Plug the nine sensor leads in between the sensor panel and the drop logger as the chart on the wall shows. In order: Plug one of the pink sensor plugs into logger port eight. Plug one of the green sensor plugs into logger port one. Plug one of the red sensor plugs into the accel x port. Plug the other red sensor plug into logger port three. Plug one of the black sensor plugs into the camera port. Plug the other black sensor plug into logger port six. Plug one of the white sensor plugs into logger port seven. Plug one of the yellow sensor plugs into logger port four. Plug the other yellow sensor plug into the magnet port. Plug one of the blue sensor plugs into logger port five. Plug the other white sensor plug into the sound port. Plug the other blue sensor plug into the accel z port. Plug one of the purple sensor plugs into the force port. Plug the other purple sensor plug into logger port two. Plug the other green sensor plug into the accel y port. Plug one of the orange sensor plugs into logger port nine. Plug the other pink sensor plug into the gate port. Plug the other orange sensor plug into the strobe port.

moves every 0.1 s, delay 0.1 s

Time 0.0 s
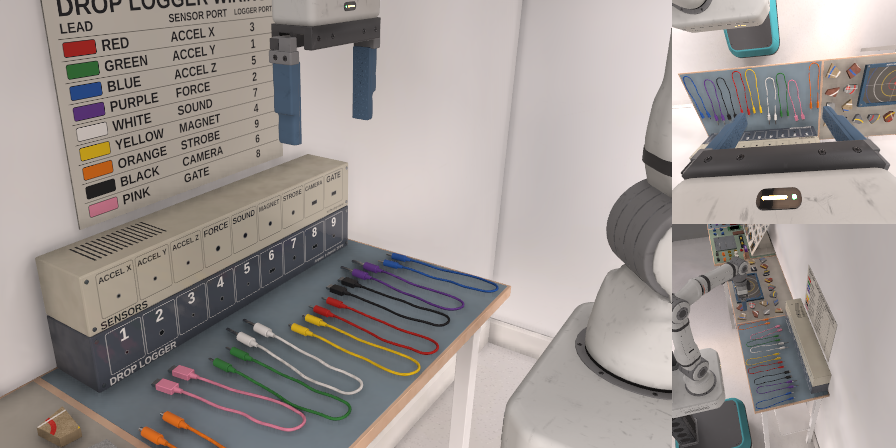C523 R497542405500600500441500419110e589473411

hold
R500502500
R500507500e500507500
R500515500e500516500
R500521500e500522500
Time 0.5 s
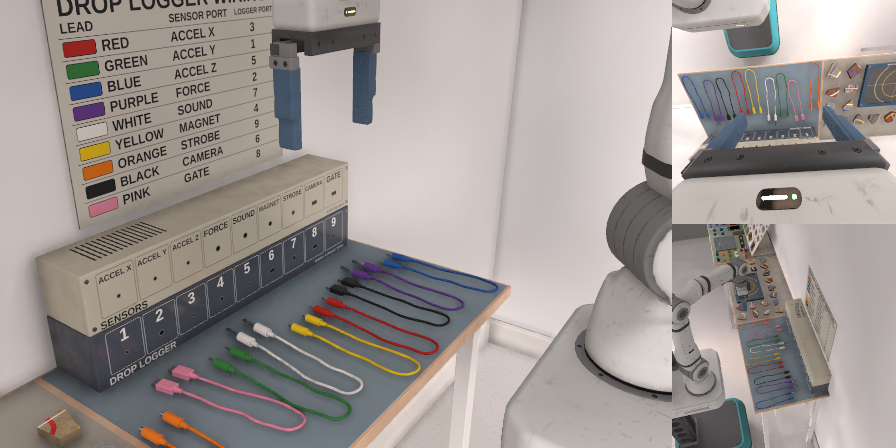C523 R497544405500600500441500419110e589474411

R500526500e500522500
R500526500e499522500
R500525500e500522500
R500522500e500522500
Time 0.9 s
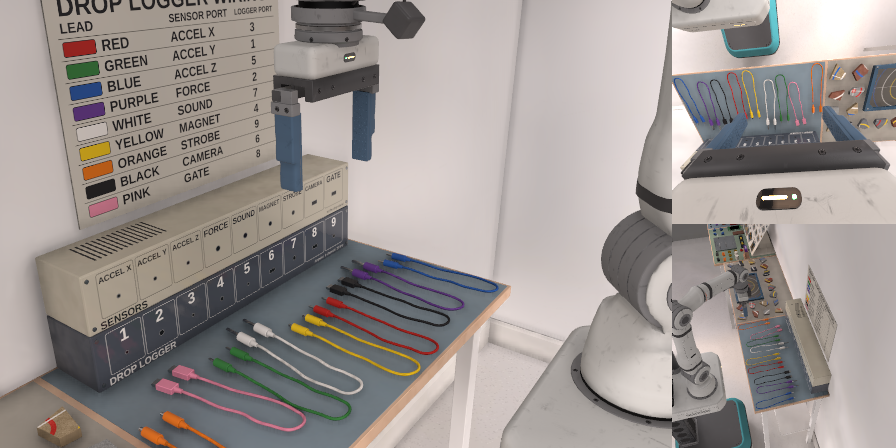C523 R497555405500600500441500419110e589485411

R500521500e500522500
R500521500e500522500
R500522500e500522500
R500522500e500522500
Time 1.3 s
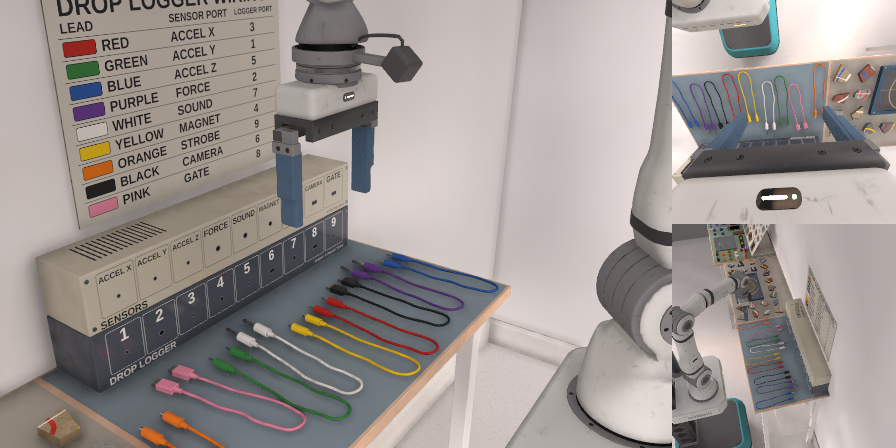C523 R497564405500600500441500419110e589494411

R500521500e500522500
R500521500e500522500
R500518500e501522500
R500512500e501519500
